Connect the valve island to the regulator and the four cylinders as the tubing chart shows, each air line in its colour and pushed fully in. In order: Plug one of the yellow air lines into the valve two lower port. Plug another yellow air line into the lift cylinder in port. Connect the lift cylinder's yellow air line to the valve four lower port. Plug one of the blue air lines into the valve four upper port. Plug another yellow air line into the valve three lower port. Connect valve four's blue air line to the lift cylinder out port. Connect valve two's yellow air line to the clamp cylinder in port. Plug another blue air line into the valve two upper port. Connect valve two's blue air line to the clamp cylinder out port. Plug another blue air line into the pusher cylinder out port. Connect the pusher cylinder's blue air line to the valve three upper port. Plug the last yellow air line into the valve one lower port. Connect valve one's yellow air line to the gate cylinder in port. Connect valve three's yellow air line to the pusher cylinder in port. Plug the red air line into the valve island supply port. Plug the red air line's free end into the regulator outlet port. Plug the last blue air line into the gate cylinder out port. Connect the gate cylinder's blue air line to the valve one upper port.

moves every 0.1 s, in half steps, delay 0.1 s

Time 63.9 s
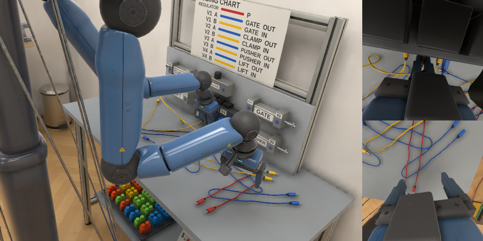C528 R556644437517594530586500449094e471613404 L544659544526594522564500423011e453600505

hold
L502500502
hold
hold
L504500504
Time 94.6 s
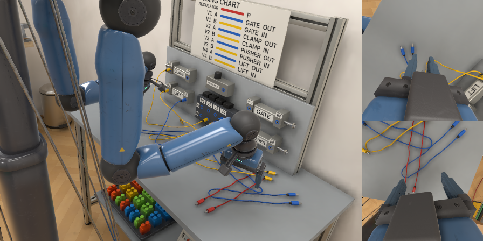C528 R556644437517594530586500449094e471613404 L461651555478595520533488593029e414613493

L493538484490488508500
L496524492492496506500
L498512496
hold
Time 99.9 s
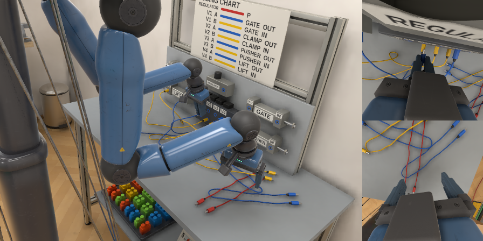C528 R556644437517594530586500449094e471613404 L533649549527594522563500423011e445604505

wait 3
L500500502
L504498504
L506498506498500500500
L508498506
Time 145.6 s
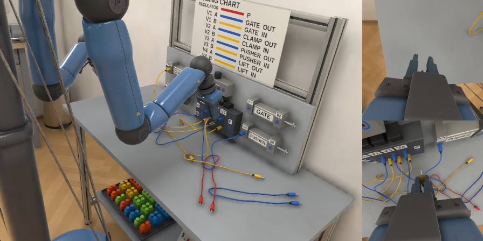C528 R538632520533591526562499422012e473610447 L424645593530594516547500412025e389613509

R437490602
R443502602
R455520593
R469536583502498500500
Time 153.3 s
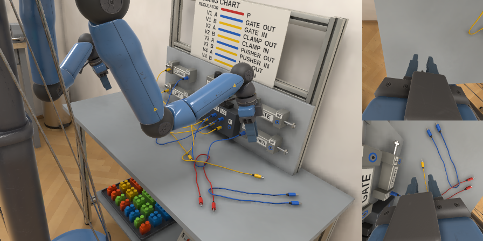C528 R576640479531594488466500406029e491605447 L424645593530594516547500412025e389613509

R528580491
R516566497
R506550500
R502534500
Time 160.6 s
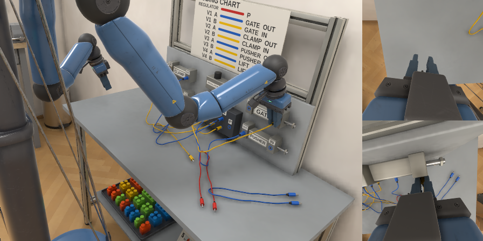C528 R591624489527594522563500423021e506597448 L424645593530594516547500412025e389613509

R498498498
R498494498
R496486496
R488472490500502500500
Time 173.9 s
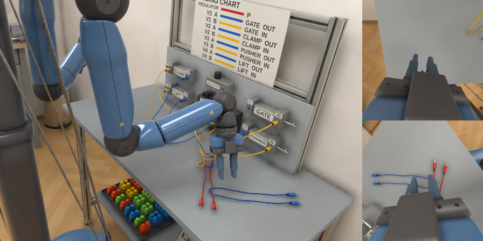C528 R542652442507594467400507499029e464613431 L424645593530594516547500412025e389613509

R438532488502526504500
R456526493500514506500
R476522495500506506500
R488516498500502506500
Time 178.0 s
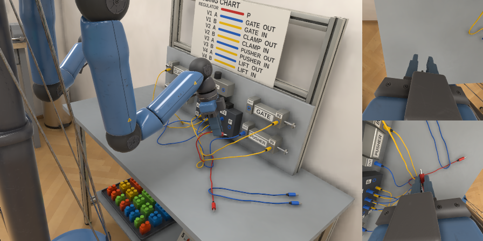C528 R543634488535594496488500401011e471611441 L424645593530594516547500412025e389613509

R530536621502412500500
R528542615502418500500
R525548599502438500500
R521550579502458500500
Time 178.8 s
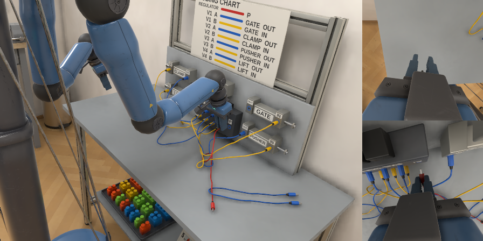C528 R553651524527594521563500422011e483606454 L424645593530594516547500412025e389613509

R504506500
R504504500
hold
R502500502
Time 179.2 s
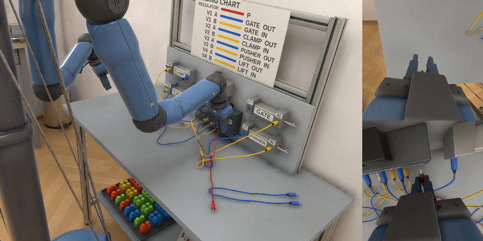C528 R554654525527594522563500423011e483606455 L424645593530594516547500412025e389613509

R500500500
hold
hold
hold
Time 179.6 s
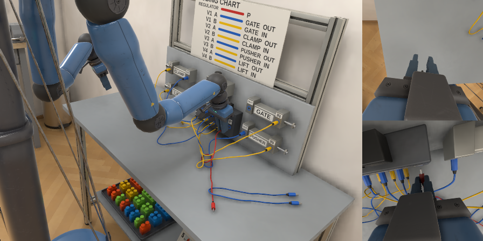C528 R554654525527594522563500423011e484606455 L424645593530594516547500412025e389613509

hold
R502500504
R504500506500500498500
R506498508
R506498506
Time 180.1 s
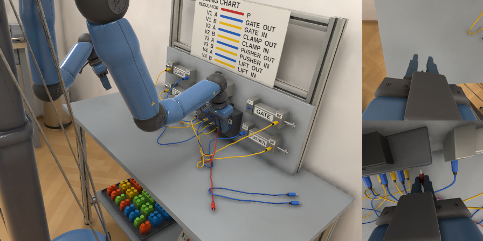C528 R555654526527594522563500423011e484605456 L424645593530594516547500412025e389613509

R508498506
R510500506
R508500506
R510500508
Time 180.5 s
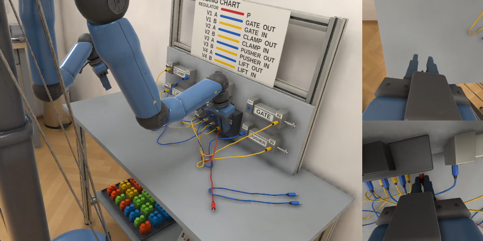C528 R557654527527594522563500423011e486604457 L424645593531594516547500412025e389613509

R512500510
R512500510
R514500510
R516500513
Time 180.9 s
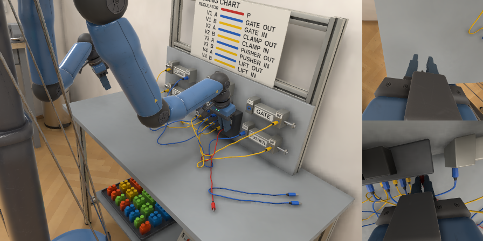C528 R557654528527594521563500422011e487604458 L424644593531594517547500412025e389613509

R520500515
R518500515
R512500510
R510500508
R506500504
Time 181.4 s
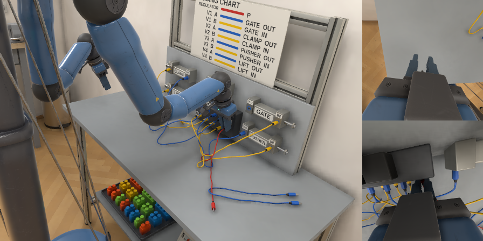C528 R558654529526594521563500423011e488603459 L424644592531594517547500412025e389613509

R502500502
R498500500
R496500498
hold
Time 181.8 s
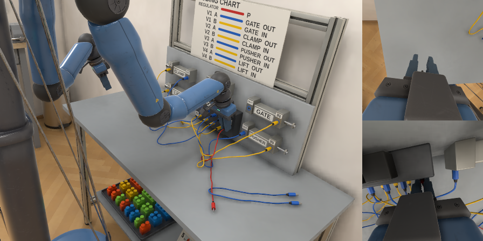C528 R558654529527594522563500422011e487604458 L424645593530594516547500412025e389613509

hold
R496498498500500500514
hold
hold
hold
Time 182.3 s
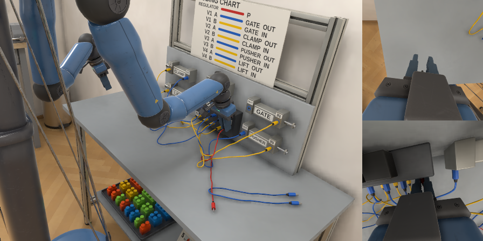C528 R558654529528593522563500422015e486604458 L424645593530594516547500412025e389613509

hold
hold
hold
R498490498
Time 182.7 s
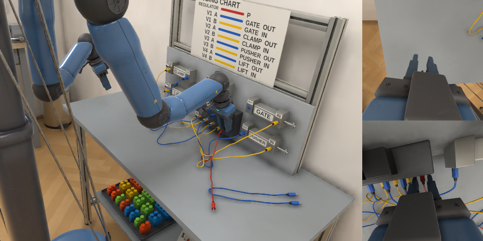C528 R558654528528593522563500422025e486604458 L424645593531594516547500412025e389613509

R490476492
R477454479500506500500
R467438467500514500504
R466438451500528500500
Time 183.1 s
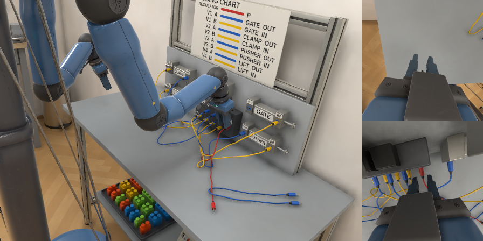C528 R553644524529593521559500419025e483606455 L424645593530594516547500412025e389613509

R466450433500546500500
R471468411500566500500
R475488393500584502500
R480506381500594502500
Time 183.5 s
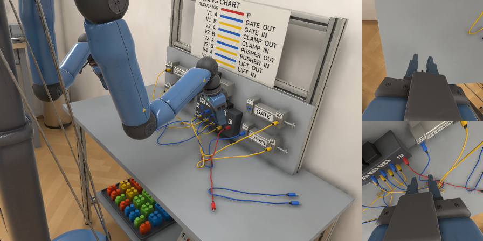C528 R547637505535593506515500401029e475610447 L424645593530594516547500412025e389613509

R484516375500598502500
R484524373500600502500
R484530375500600500500
R486534377500598500500
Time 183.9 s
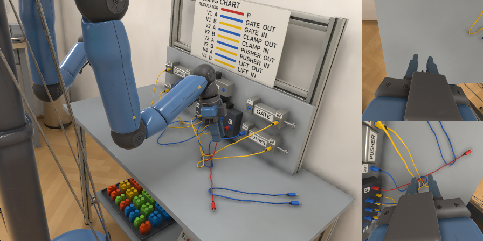C528 R543642478529594482444501417029e469612438 L424645593531594516547500412025e389613509

R486536381502598498500
R486540385504598496500
R488542390506592496500
R487540400502574498500
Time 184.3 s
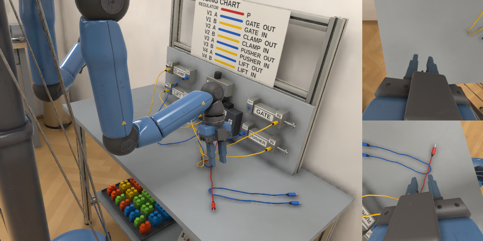C528 R540650453512595470403505477029e465613432 L424645593531594516547500412025e389613509

R489538416498554504500
R492536436496532508500
R494532454496516508500
R497526474498508504500
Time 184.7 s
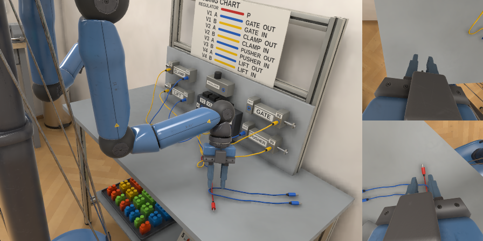C528 R538658438499594467400500505029e464613431 L424645593530594516547500412025e389613509

R498518490
R500508498
hold
hold
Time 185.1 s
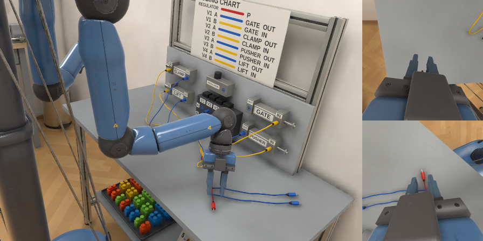C528 R538661436498594466400500506029e464613431 L424645593530594516547500412025e389613509

R500500500
R500502500
R500510500
R500520500
R500532498
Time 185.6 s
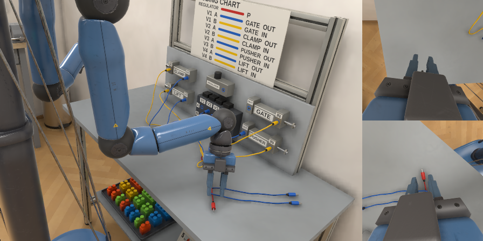C528 R538663436498594466400500506029e464613430 L424645593530594516547500412025e389613509

R500542498498498500500
R500540500
R500530500500500500500
R500520500
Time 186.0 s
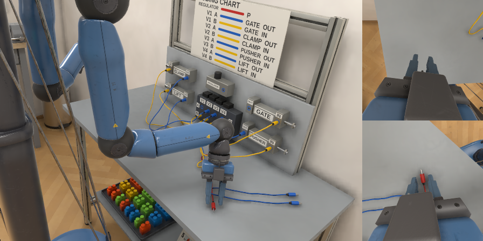C528 R538671436498594465400500505029e464613430 L424645593530594516547500412025e389613509

R500512500
hold
hold
hold
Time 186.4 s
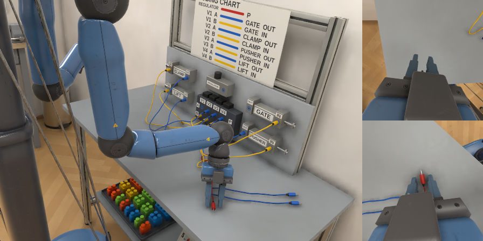C528 R538673436498594465400500505029e464613430 L424645593531594516547500412025e389613509

R500504500500500500471
hold
hold
hold
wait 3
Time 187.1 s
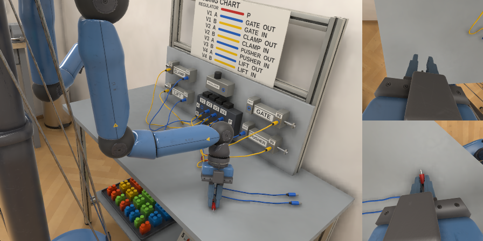C528 R538673436498594466400500506012e464613431 L424645593531594516547500412025e389613509

hold
hold
hold
R500500500
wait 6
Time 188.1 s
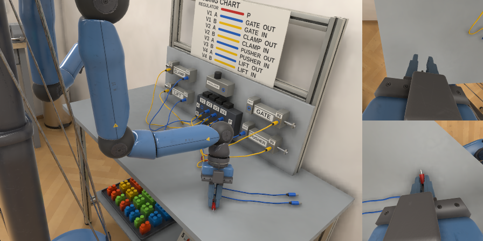C528 R538673436498594466400500505012e464613430 L424645593530594516547500412025e389613509

hold
R500500500500500500512
hold
hold
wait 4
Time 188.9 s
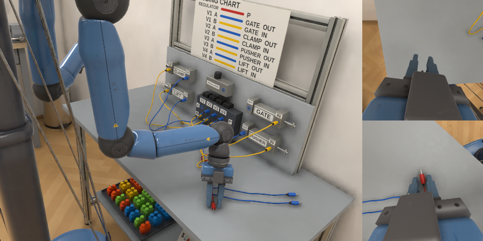C528 R538673436498594465400500505023e464613430 L424645593530594516547500412025e389613509

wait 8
R500502502
hold
R500504502
R500504502500500500477
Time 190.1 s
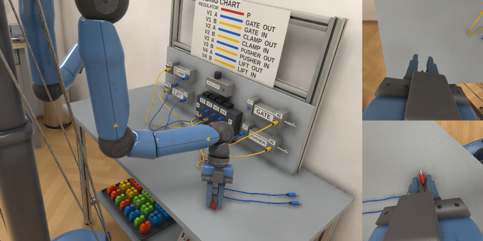C528 R538673436498594465400500506023e464613431 L424645593531594516547500412025e389613509

hold
hold
hold
hold
hold
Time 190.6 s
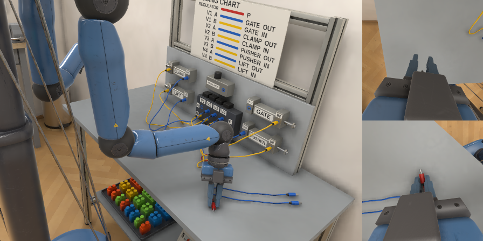C528 R538673437498594465400500505012e464613431 L424645593531594516547500412025e389613509

hold
hold
R502492500
R502478502
R500464512500498500500
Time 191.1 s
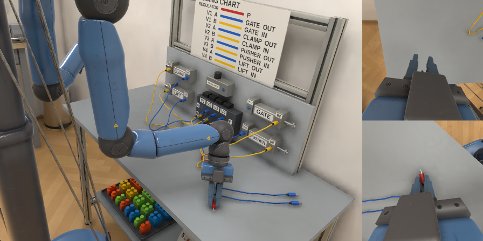C528 R538670437498594465400500505012e464613431 L424645593530594516547500412025e389613509

R499454526500492500500
R500448552500478500500
R503446578500460500500
R505444596500440502500
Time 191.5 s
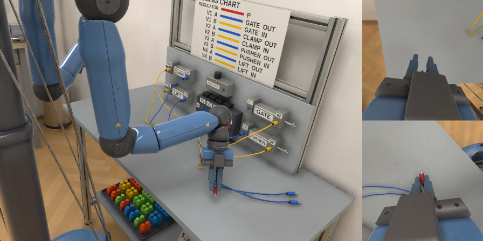C528 R538659448505594465401501488012e465613432 L424645593530594516547500412025e389613509

R507444604500422502500
R507444606500414500500
R504446608502412500500
R504446610502412500500
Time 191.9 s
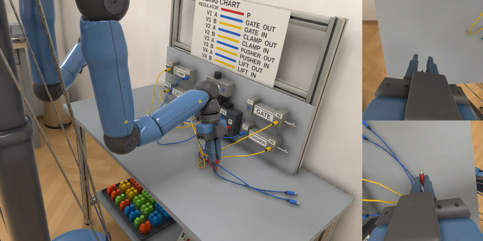C528 R539648469522594472422500437012e466613435 L424645593530594516547500412025e389613509

R504446612500412500500
R504448612500412500500
R504448612502412500500
R502450614502412502500
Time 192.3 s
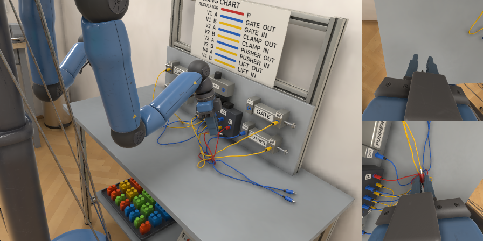C528 R540635497535594496488500401011e471611444 L424645593530594516547500412025e389613509

R502450614500414500500
R502450610500418500500
R501452602502426500500
R503458590502446500500
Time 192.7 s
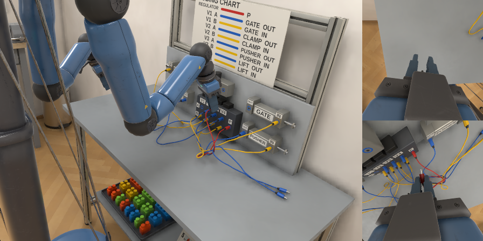C528 R541624521531594517548500412011e479607456 L424645593530594516547500412025e389613509

R506466576500466500500
R510474560500480500500
R513482544502490500500
R513490526
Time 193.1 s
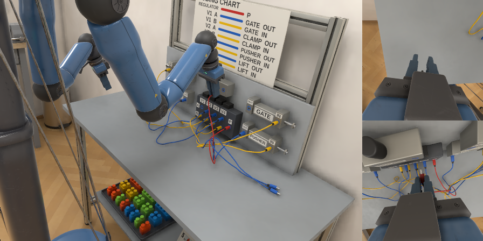C528 R543618536527594522563500423011e485601466 L424645593530594516547500412025e389613509

R512496514500500500500
hold
hold
R500500500
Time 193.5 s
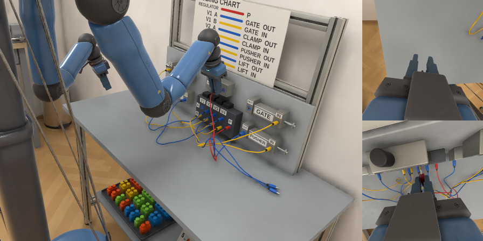C528 R544618538527594522564500423011e487600467 L424645593530594516547500412025e389613509

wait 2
R502498500
R504498502
R506500504
R508500506
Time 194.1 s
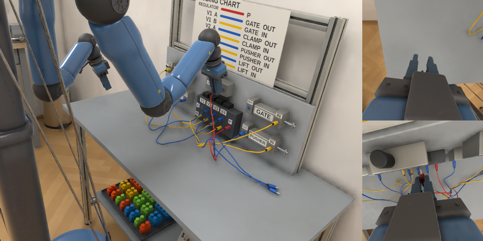C528 R545618538527594522564500423011e487599468 L424645593530594516547500412025e389613509

R508498508
R508498506
R508500506
R510500508
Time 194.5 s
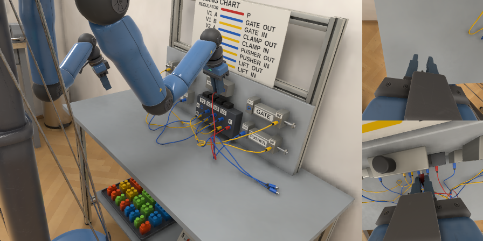C528 R547618539527594522564500423011e488598469 L424645593530594516547500412025e389613509

R512500508
R514500510
R514500510
R516500513
